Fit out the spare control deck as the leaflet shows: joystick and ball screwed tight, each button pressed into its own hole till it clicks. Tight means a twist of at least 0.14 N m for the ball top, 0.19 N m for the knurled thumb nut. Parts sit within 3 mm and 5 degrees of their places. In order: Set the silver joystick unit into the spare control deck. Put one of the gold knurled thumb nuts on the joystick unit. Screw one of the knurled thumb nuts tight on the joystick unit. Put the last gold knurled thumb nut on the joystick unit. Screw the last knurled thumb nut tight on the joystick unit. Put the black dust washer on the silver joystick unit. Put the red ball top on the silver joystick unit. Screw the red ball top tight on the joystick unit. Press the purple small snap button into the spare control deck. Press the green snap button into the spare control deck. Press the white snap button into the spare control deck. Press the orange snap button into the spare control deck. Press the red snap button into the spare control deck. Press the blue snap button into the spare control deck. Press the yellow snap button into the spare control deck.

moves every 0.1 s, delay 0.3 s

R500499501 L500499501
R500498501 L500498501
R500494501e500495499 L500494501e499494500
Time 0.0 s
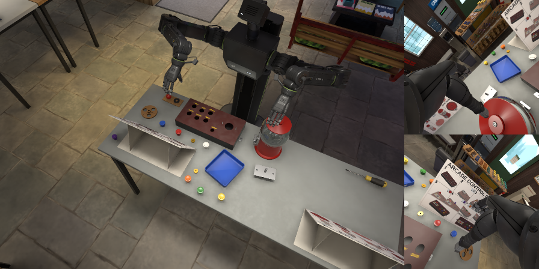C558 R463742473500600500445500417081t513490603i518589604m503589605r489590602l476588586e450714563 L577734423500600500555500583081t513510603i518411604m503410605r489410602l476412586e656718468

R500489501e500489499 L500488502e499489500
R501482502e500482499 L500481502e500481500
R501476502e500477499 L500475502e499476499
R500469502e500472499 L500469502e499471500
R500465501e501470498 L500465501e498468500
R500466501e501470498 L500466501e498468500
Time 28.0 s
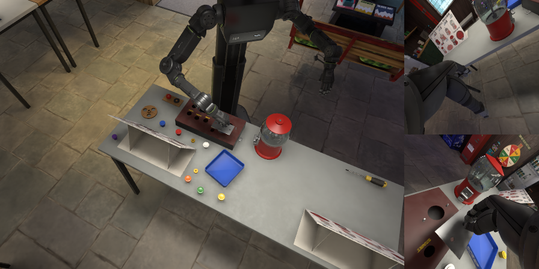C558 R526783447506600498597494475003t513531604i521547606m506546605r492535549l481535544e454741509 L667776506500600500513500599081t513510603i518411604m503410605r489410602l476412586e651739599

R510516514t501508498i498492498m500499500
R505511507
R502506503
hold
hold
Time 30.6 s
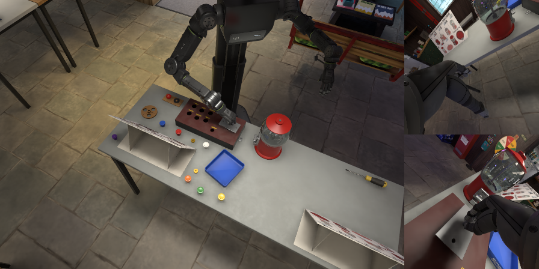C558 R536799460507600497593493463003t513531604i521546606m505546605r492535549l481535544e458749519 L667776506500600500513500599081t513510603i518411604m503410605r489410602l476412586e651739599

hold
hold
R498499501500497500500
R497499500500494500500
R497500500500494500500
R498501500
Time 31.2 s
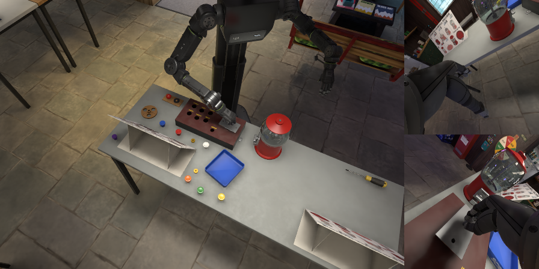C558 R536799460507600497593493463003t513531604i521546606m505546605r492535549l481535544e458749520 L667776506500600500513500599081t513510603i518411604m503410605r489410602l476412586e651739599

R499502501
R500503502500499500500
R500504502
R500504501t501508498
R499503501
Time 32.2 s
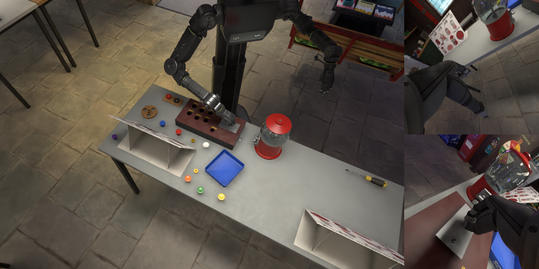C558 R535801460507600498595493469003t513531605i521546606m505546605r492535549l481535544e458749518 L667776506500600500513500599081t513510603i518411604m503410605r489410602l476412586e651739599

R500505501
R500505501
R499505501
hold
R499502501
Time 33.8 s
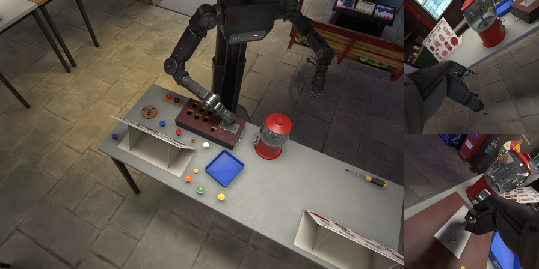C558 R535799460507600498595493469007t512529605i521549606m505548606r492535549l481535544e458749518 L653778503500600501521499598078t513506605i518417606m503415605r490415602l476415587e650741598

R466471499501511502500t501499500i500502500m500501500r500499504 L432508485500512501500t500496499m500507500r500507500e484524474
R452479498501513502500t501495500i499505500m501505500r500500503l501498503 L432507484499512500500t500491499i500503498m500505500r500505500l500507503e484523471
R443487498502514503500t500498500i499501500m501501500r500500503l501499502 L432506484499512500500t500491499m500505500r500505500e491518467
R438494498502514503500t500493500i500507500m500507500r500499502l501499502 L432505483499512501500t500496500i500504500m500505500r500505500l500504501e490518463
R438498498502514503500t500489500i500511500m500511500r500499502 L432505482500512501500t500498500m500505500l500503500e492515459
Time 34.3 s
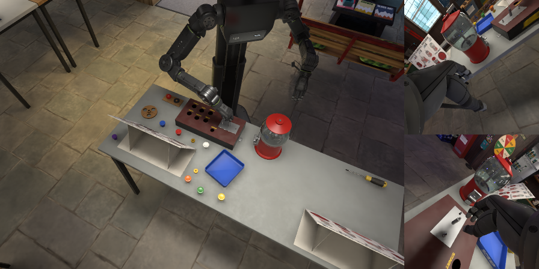C558 R528787459505600498592494461015t512525605i521553606m505553606r492534552l481534546e452744518 L627782496500600501536499593064t513500605i517425606m503422605r490423602l477421590e647748590

R444500498501513503500t500485500i500515500m500515500r500500502l500500502 L433506483500512501500t500495500i500502500m500501500e489515458
R452500498501511502500m500511499 L434507484500512501500t500487499i500504500m500502500e482516459
R464501499501509502500t500494499 L441506487499510501500t500498500i500502500e481514464
R476502499 L449505489499509501500t500504500i500501500m500502500e487510467
R487502500m500501500 L462503493i500499500e492505474
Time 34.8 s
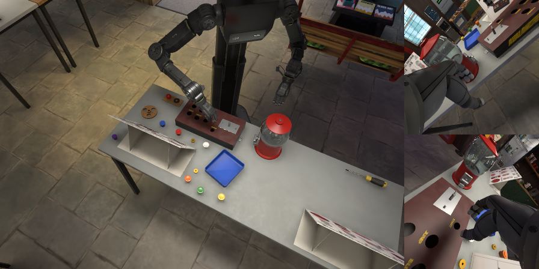C558 R506785457502600499583498444043t513512605i520567606m505567606r492534555l482533549e439732525 L601784489501600500550499587050t513490604i517428605m503427605r490428602l477427592e642755576

L475503495500505500500e495503482
L486502498
hold
hold
hold
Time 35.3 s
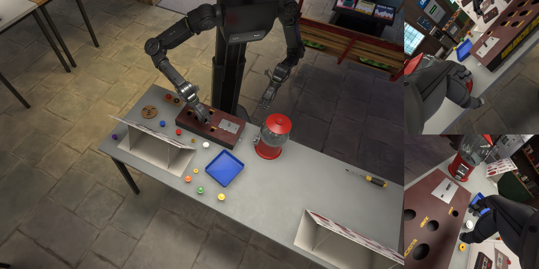C558 R497786457500600500579500439050t513508604i520571606m505570605r492534556l482533550e435726527 L584786485500600500558500581049t513492604i517430605m504429605r490429602l477427591e638759564

hold
hold
R500499501
hold
L502500501
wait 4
B500500498
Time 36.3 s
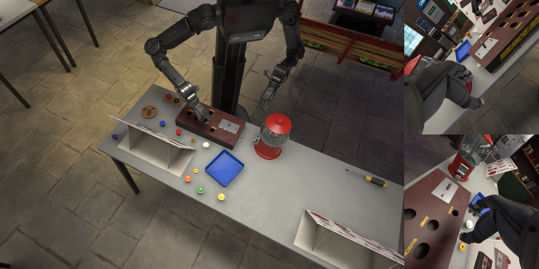C558 R497786457500600500579500439050t513508604i520571606m505570605r492534556l482533550e435726528 L584786484500600500559500581050t513492604i517430605m504429605r490429602l477427591e637759563

B500499492
B501498482
B502497472
B502496462
B502494454
B502493446
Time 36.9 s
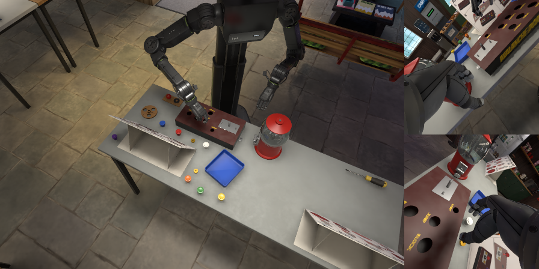C558 R493786458500600500577500436050t513508604i520571606m505571605r492534556l482533550e434726530 L581786483500600500562500578050t513492604i517430605m504429605r490429602l477427591e637759561

B503493439
B503492432
B503492426
B504491422
L501499501 B504491419
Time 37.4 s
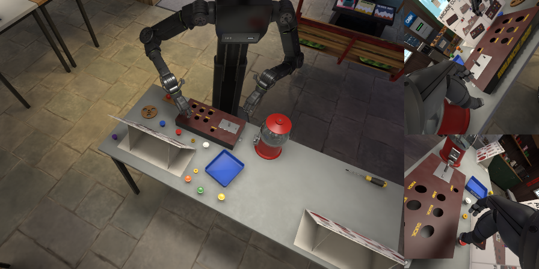C558 R470786469500600500564500423050t513508604i520571606m505571605r492534556l482533550e426726549 L561786477500600500576500565050t513492604i517430605m504429605r490429602l477427591e631759544

B504490416
B503490415
B504490416
B504490417
B504490419
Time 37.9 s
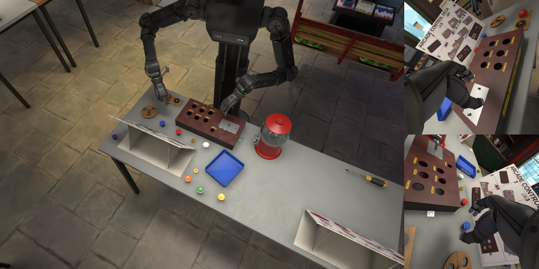C558 R440786493500600500539500408050t513508604i520571606m505571605r492534556l482533550e421726582 L529786475500600500591499541050t513492604i517430605m504429605r490429602l477427591e616759519

B503491423
B503492428
L502500501500500501500 B503493434
B503493441
B502494448
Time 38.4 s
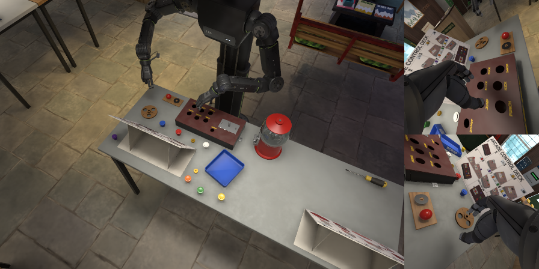C558 R418786526500600500511500401050t513508604i520571606m505571605r492534556l482533550e425726617 L497786482501600500599499513050t513492604i517430605m504429605r490429602l477427591e594759499

B502495456
B502496465
B501497475
B501498484
hold
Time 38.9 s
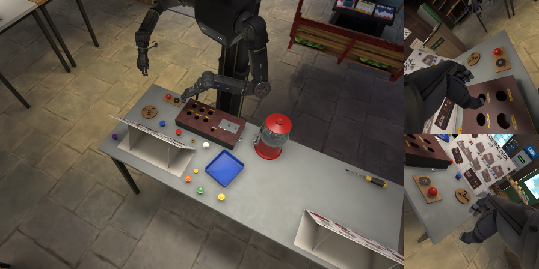C558 R409786550500600500491500400050t513508604i520571606m505571605r492534556l482533550e435726639 L479786492500600500600500493050t513492604i517430605m504429605r490429602l477427591e575759490

hold
hold
hold
L501499500
hold
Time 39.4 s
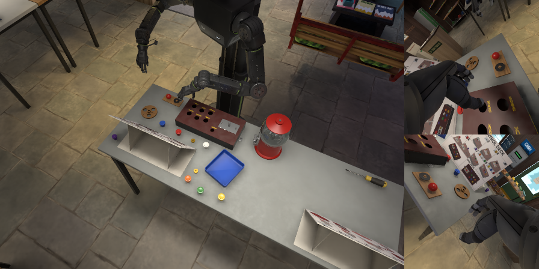C558 R408786555500600500487500401050t513508604i520571606m505571605r492534556l482533550e438726645 L475786494500600500599500489050t513492604i517430605m504429605r490429602l477427591e570759488

hold
L502500499
L507502493500498500500
L515506486500495500500t500499500r500502500l500502500
L525509476500490500500t500494500i500503500m500501500
L534512467500487501500t500497500i500502500m500502500r500502500l500503500
L543515458500483501500t500495500i500502500r500502500
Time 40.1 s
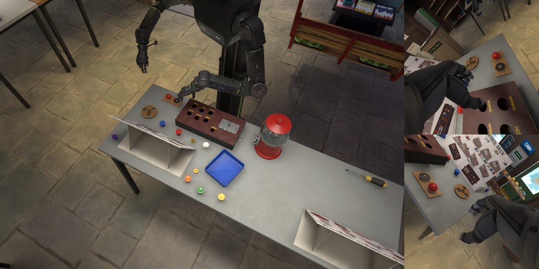C558 R408786555500600500487500401050t513508604i520571606m505571605r492534556l482533550e437726644 L476786494500600500599500490050t513492604i517430605m504429605r490429602l477427591e571759488

L549517452500481500500t500490499i500505499m500504499r500503500l500502500
L552519448499480500500t499500500i500501500m500501500r500502500
L551519447499480500500t500503500m500502500
L546516452499482500500i500499501
L539513459499484500500e527484506
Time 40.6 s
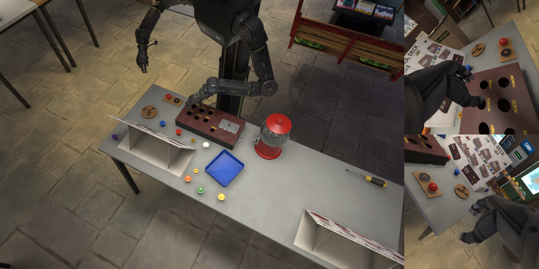C558 R408786555500600500487500401050t513508604i520571606m505571605r492534556l482533550e438726644 L488791481499600501600501507040t513485604i517433605m504432605r490432602l477431591e585753487

L529509470499488500500e518489506
L520506479499491500500e511494505
L512503488e506496503
Le503499502
hold
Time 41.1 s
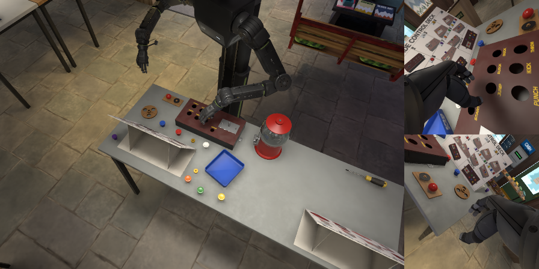C558 R408786555500600500487500401050t513508604i520571606m505571605r492534556l482533550e437726644 L504797464499600500596501529042t513488604i517433606m504433605r490433602l477431591e599745489

hold
hold
B500500499
B503499491
B508496475
B513493458
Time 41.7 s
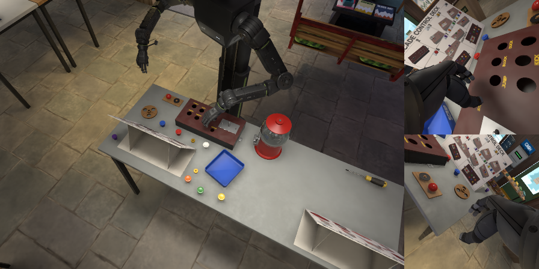C558 R408786555500600500487500401050t513508604i520571606m505571605r492534556l482533550e437726644 L507798461499600500594501534042t513488604i517433606m504433605r490433602l477431591e600744490

B518491444
B521490435
B522489430
B521489432
B518491440
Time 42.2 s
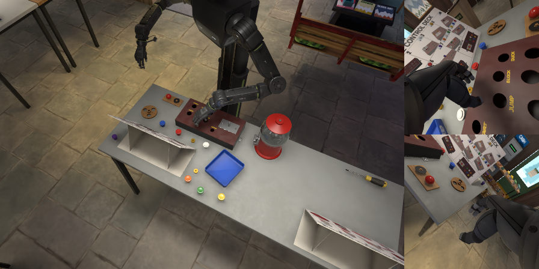C558 R403786567500600500477500403050t513508604i520571606m505571605r492534556l482533550e441726653 L491798463499600500597501523042t513488604i517433606m504433605r490433602l477431591e586744481

L503499501500500500500 B514493452
L503499500 B510495468
B505498486
hold
hold
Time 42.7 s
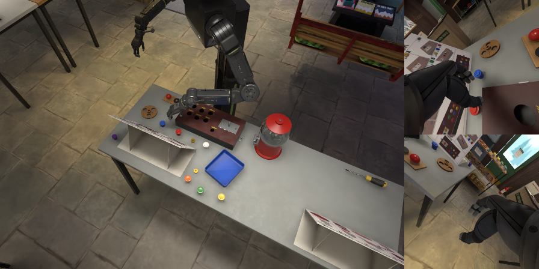C558 R394786593500600500456500410050t513508604i520571606m505571605r492534556l482533550e452726668 L457798472499600500600501501042t513488604i517433606m504433605r490433602l477431591e555744468

hold
hold
hold
hold
Lt500502500i501497500m500499500r500501500
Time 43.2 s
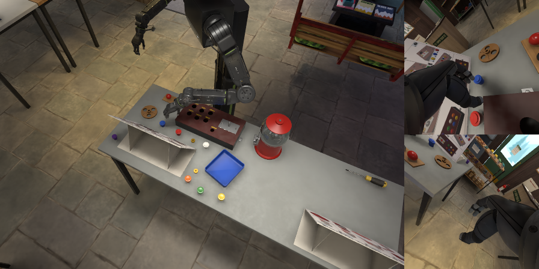C558 R394786596500600500453500411050t513508604i520571606m505571605r492534556l482533550e453726670 L454798473499600500600501499042t513488604i517433606m504433605r490433602l477431591e551744467

Lt500509501i501489501m500493501r500513495l501506500
Lt500517500i502482499m501485501r501528481l503521495
Lt500519499i502483498m502480500r502530465l506535476
Lt500514498m502484499r501518463l504529462
Li501494499m501491499r501507476l502513466
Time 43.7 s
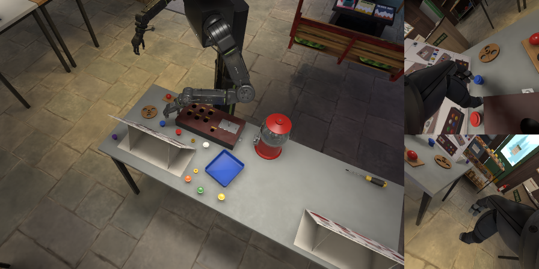C558 R394786596500600500453500411050t513508604i520571606m505571605r492534556l482533550e453726670 L454798473499600500600501499048t513491604i518429606m504432605r490436601l477433591e551744467

Lr501501488l500501482
Ll500499496
Lr500500497l500499498
L501497500t500492501i500503501m500503500
L502489500500498500500t500486501i500509501m500509500
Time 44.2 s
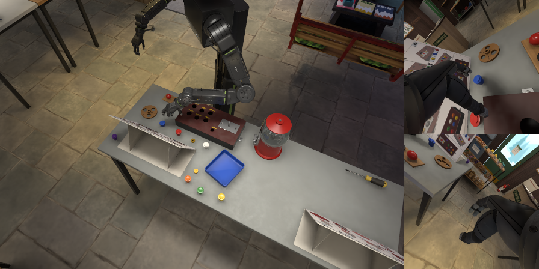C558 R394786596500600500453500411050t513508604i520571606m505571605r492534556l482533550e453726670 L454798473499600500600501499081t513510603i520411604m505411605r492467559l482468552e551744467

L506480498500496500500t500484501i500511501m500512500
L516469493500493500500t500486500i500512500m500512500
L529465487500491500500t500493500i500511500m500512500
L544469479500488500500t500494500i500511500m500511500
L557478472500487500500t500487499i500504500m500505499r500500499l501500499
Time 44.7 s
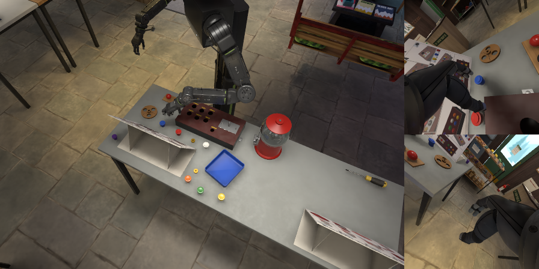C558 R394786596500600500453500411050t513508604i520571606m505571605r492534556l482533550e453726670 L454796473499600500600501500066t513498604i520420606m505419605r492467556l482467550e552744467

L565488468500486500500t500498500m500501500l501500500
L568494464499486500500t500496500i500503500m500503500e556458531
L567497461499485500500t500504501i500502500m500502501e549468543
L564498457499485499500t500503500m500502500e539482551
L558499450499485499500t500503500e526495549
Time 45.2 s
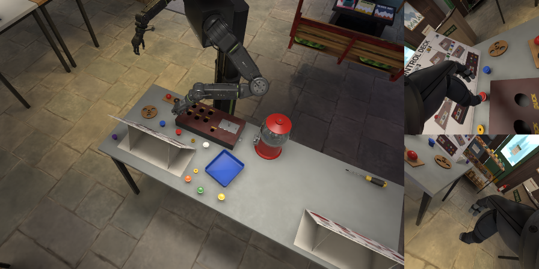C558 R394786596500600500454500411050t513508604i520571606m505571605r492534556l482533550e453726670 L470785466499600501599501515040t513484604i520431606m505431605r492467555l482467550e568732469

L549500442499485499500e511510541
L536500435499485500500e495526528
L523500430499485500500e481536513
L507501428499485500500e472536492
L495501426500485500500
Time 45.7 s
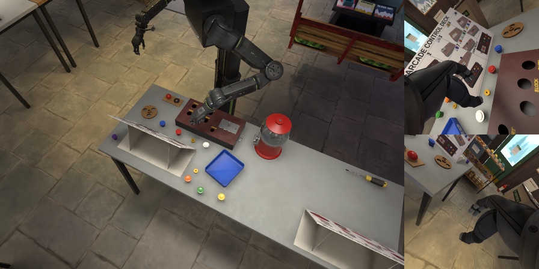C558 R394786596500600500453500411050t513508604i520571606m505571605r492534556l482533550e453726670 L493785449499600500594501533042t513488604i520433606m505434605r492467555l482467550e581724485

L485503426500485500500
L480507426499484500500
L478516428499484500500
L479527433499485500500
L483539446499486500500
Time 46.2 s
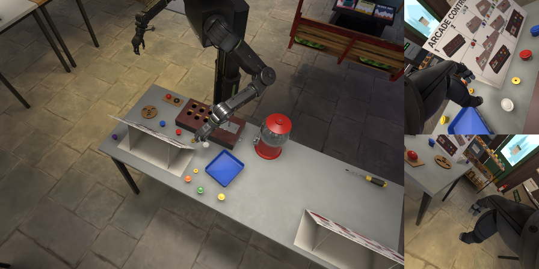C558 R394786596500600500453500411050t513508604i520571606m505571605r492534556l482533550e453726670 L497785422499600500586501551042t513488604i520433606m505434605r492467555l482467550e573735482

L488547461499487500500
L493547476498488500500
L496543486498491500500
L498533493498493500500
L499524496499495500500
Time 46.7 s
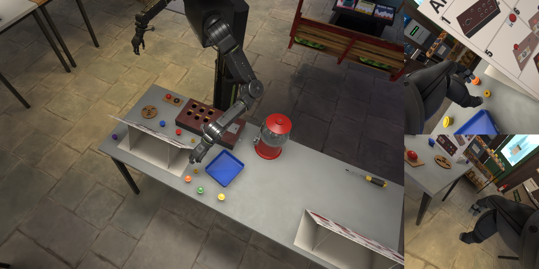C558 R394786596500600500453500411050t513508604i520571606m505571605r492534556l482533550e453726670 L490796399499600500575501566042t513488604i520433606m505434605r492467555l482467550e556741468

L500515498
L501509499
hold
hold
hold
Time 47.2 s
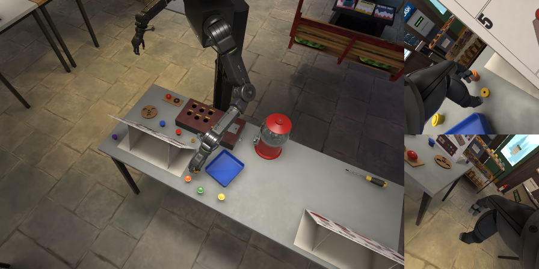C558 R394786596500600500453500411050t513508604i520571606m505571605r492534556l482533550e453726670 L488808395499600499568502573042t513488604i520433606m505434605r492467555l482467550e549746468

hold
hold
hold
L500499501
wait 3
L501505500
L501510500
L501517500
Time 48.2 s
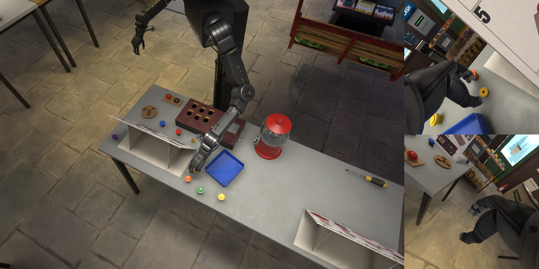C558 R394786596500600500453500411050t513508604i520571606m505571605r492534556l482533550e453726670 L488810395499600499568502573042t513488604i520433606m505434605r492467555l482467550e548747468

L500520500
L500520500
L500519500
L501515500
L501511500t500497500i500503500m500503500
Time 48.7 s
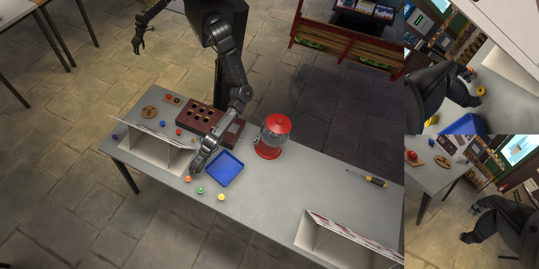C558 R394786596500600500453500411050t513508604i520571606m505571605r492534556l482533550e453726670 L488815394499600499568502573042t513488604i520433606m505434605r492467555l482467550e547748468

L501508501t500495500i500505500m500505500
L500506501t500495500i500505500
Lt500496500i500506500m500505500
Lt500496500i500506500m500505500
L501500501t500496500i500506500m500505500
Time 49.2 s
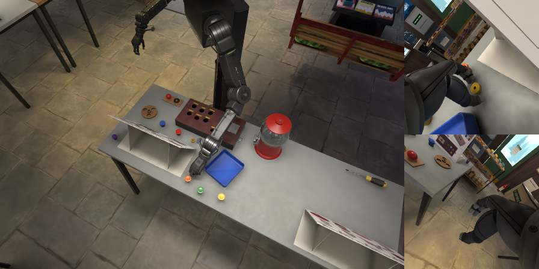C558 R394786596500600500453500411050t513508604i520571606m505571605r492534556l482533550e453726670 L488820394499600499568502573035t513485604i520437606m505437605r492467555l482467550e544749468

Lt500496500i500506500m500505500
Lt500496500i500506500m500505500
Lt500496500i500506500m500505500
Lt500499500i500502500m500501500
Lt500494499i499503499m500501499
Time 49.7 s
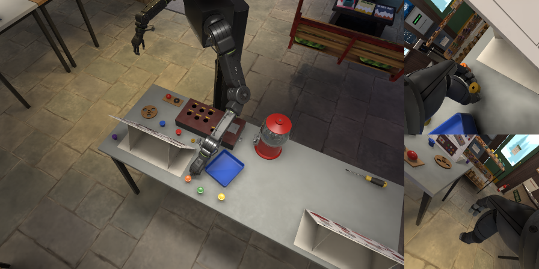C558 R394786596500600500453500411050t513508604i520571606m505571605r492534556l482533550e453726670 L488821394499600499568502573022t513479605i520445606m505444605r492467555l482467550e543749468

Lt501489497i499505498m500503498r500500498l500500498
Lt501487497i499506498m500505498
Li499506498r500500497
L501496500t501487497i499508498m499507498l501500498
L501492500r500500498
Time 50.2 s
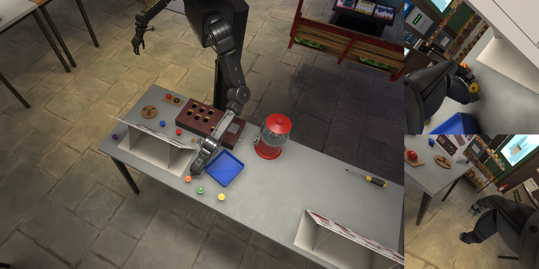C558 R394786596500600500453500411050t513508604i520571606m505571605r492534556l482533550e453726670 L488821395499600499568502573019t513478604i520447606m505446605r492467554l482467549e543749468

L501485500r500500498l500500498
L500478500
L500471500500499500500m500505498r500500498l500500498
L500464500500498500500
L501455500500497500500
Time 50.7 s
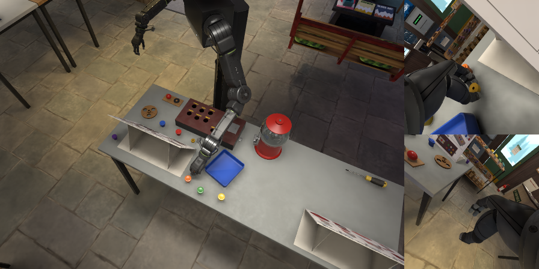C558 R394786596500600500453500411050t513508604i520571606m505571605r492534556l482533550e453726670 L488818394499600499568502573018t512478605i521448606m505447605r492467551l482467546e544749468

L501446500500496500500t502487497r500499498l500499499
L501438501500495500500
L500433501500495500500
L500430502500495500500
L500429502500495500500r500499499l500499499
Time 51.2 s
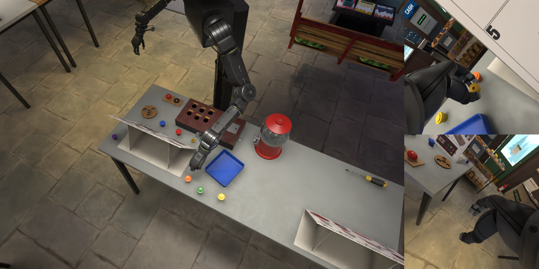C558 R394786596500600500453500411050t513508604i520571606m505571605r492534556l482533550e453726670 L488803394499600498566502575018t512478605i521448606m505447605r492466549l482466544e550746468

L498428503500495500500
L495427504500494500500
L489427507500494500500e505473476
L483431510501494500500r499499500e508460468
L479441512501495500500e508451465
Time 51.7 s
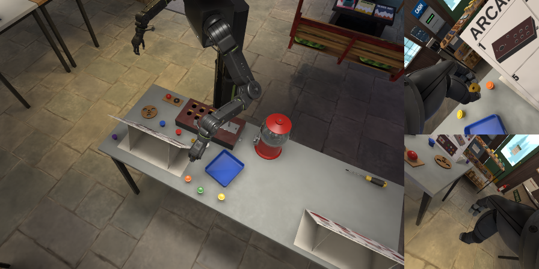C558 R394786596500600500453500411050t513508604i520571606m505571605r492534556l482533550e453726670 L488776395499600498560502580018t512478605i521448606m505447605r492465547l482465543e555741466

L477453512e505450466
L480467510501498500500e501459473
L484478508500498500500e499470481
hold
hold
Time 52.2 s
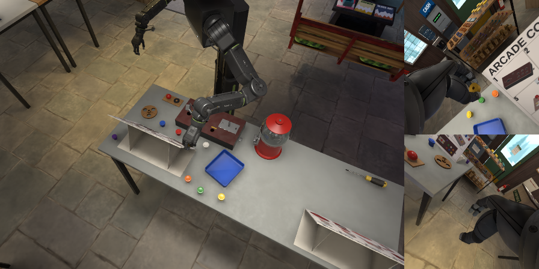C558 R394786596500600500453500411050t513508604i520571606m505571605r492534556l482533550e453726670 L481753398499600498554502584018t512478605i521448606m505447605r491464547l482465543e558727456

hold
hold
hold
hold
B499497506
B498490518
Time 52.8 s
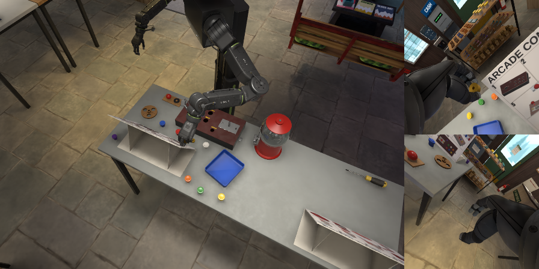C558 R394786596500600500453500411050t513508604i520571606m505571605r492534556l482533550e453726670 L477749399499600498553502585018t512478605i521448606m505447605r491464547l482465543e558720451

L501498502 B497483531
B497476543
B496471553
Lt503487496i498508497m501505498 B495465563
B495461571
B495458576
